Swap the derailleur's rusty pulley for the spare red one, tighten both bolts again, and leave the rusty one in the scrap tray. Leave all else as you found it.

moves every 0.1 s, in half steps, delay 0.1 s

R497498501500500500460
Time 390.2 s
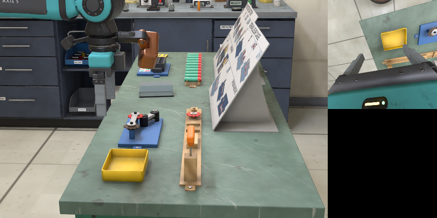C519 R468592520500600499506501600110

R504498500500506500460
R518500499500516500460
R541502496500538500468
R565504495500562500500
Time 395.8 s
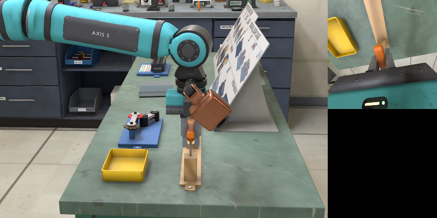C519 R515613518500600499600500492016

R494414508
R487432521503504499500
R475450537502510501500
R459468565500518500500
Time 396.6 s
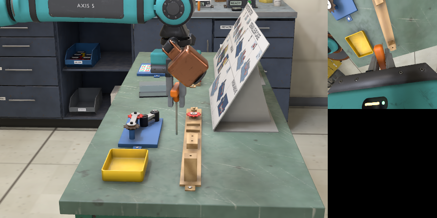C519 R504596536500600499597500477016

R425498605502526501500
R426498608500526500500
R428498613500526500500
R432500615502526501500
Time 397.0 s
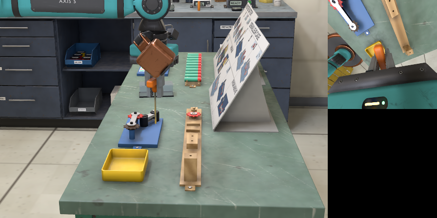C519 R491596555500600499592500462016

R435502612502526501500
R442510595502522501500
R453520576502518501500
R471526544502512501500
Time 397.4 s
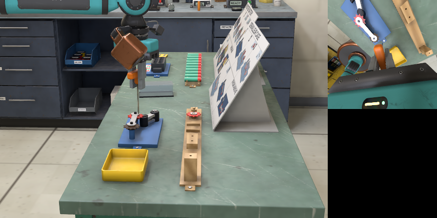C519 R479597574500600499585500448016

R485524520502508501500
R494516504
R496508500
hold
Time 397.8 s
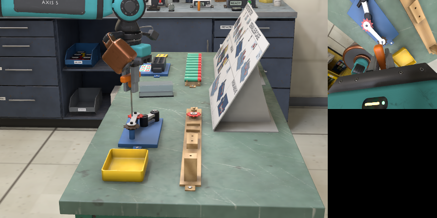C519 R477602578499600500583501444016

hold
R496498498
hold
hold
hold
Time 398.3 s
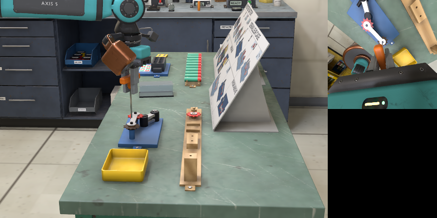C519 R476602578500600500583501444016

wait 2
R499502497
R500508496
R500512496
R498514499
R496514498
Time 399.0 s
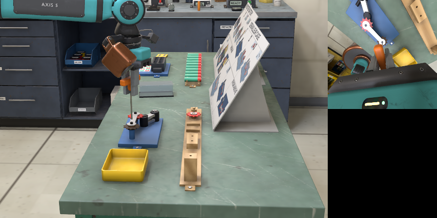C519 R477604578500600500583501444016

R496512498
R498508499
R498502499
hold
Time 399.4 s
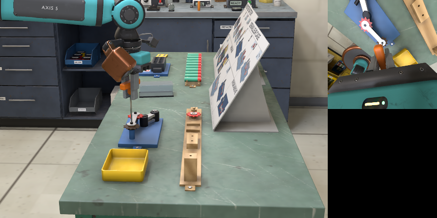C519 R476606578499600500583501444016

hold
R498500499500454500500
R501500498500408500500
R501500498500376500500
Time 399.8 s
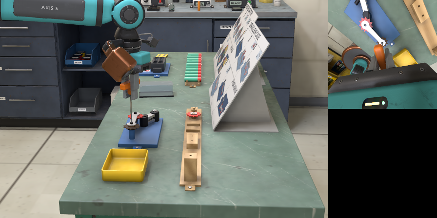C519 R476606578499600500590501456016

R498500499500370500500
R498500499499368497500
R498500499499368497500
R500500500501368498500
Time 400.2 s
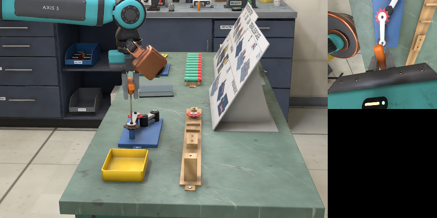C519 R477606578499600500593501535016

R500500500500368500500
R500500500500368500500
R500500500501368498500
R500500500501368498500
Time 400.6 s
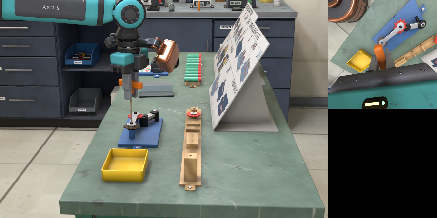C519 R477606579499600499537501593016

R500500500503368499500
R500500500500368500500
R500500500500370500500
R500500500500370500500
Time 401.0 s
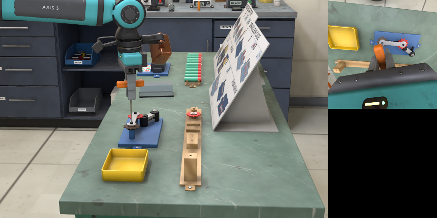C519 R477606579500600499457501590016

R500500500503368499500
R498500499502368501500
R498502499501368498500
R498502499500368500500
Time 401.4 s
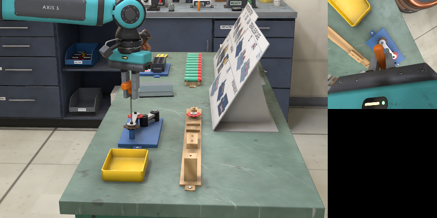C519 R477606579500600500405500530016

R498500499500368500500
R498500499500368500500
R498500499500368500500
R498500499500368500500
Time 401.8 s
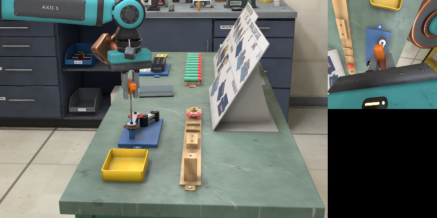C519 R476606579500600500413501450016

R500500500498378499500
R500496500498428499500
R497492501498484499500
R499488502501526498500
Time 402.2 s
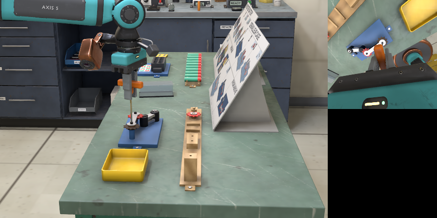C519 R476606579500600500459500409016

R497484501501546498500
R498486499501576498500
R498494499500604500500
R499498497500624500500
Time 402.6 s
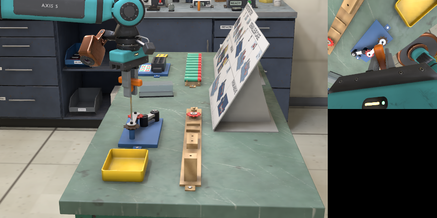C519 R476604579500600500430500429016

R499498497501630498500
R499496497501632498500
R498496499501632498500
R500498500501630498500
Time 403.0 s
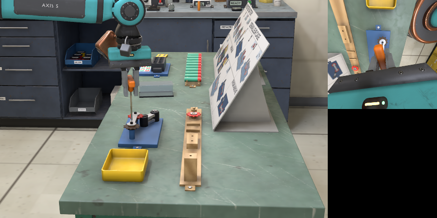C519 R477604579500600499400500502016

R500500500501630498500
R499500497501632498500
R497498497500632500500
R497498497500632500500
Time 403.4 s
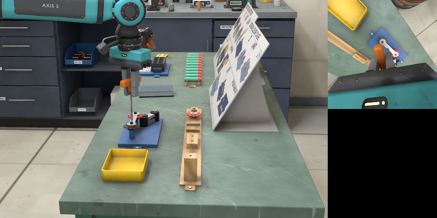C519 R477604579500600499434501575016

R498498499500632500500
R498498499501632498500
R498498499501632498500
R498496499498632499500
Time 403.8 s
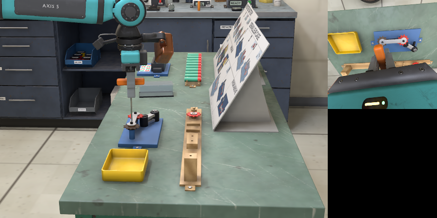C519 R477604578500600500512500599016

R497496501498632499500
R497498501500632500500
R496498498500632500500
R496498498500632500500
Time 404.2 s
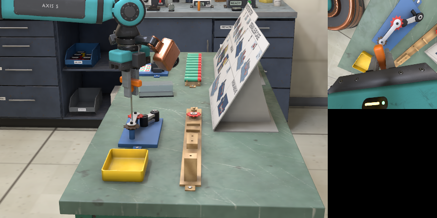C519 R477604578500600500582500558016

R496496498499630502500
R496496498500630500500
R496496498500632500500
R498498499500632500500
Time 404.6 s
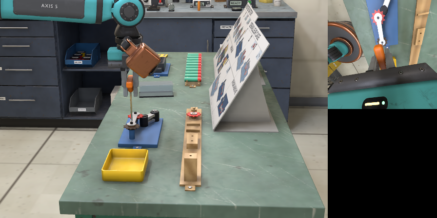C519 R477604578500600500598500479016

R497498501500626500500
R498502499500598500500
R498504499500564500500
R498508499502532501500
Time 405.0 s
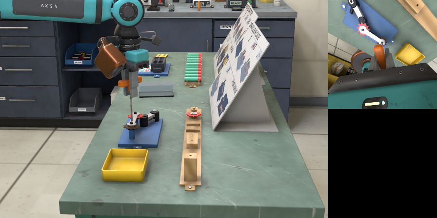C519 R476605578501600500560500420016

R497508501
R497506501
hold
hold
